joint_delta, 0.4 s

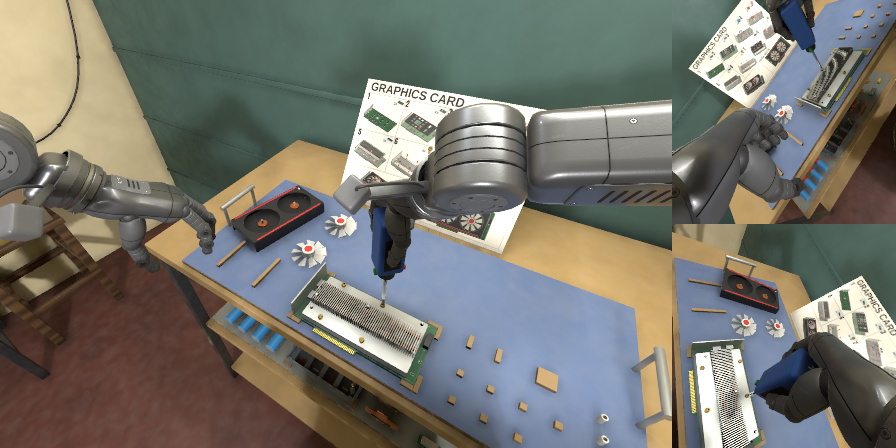R joints 126 28 -106 115 78 -61 71, 466 -10 185, -1 1 -100, 92 39 -1, 36, tips 18 21 124, 20 72 125, 5 72 125, -12 65 121, -28 67 109. L joints 117 82 -95 119 107 -65 -13, 412 291 182, 0 0 -100, -65 76 0, 58, tips 15 -10 124, 21 -83 126, 4 -83 125, -12 -84 122, -27 -85 109. Torso joints 205. Base. Camera 145 15 516, 73 12 -68, 14 -99 -2

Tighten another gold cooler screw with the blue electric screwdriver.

R502502503498506500490485t502535488i499478494m499489496r501497499l500500500 L500500500501500500500501t500500500i500499500m500500500r500500500l500500500 B500500500
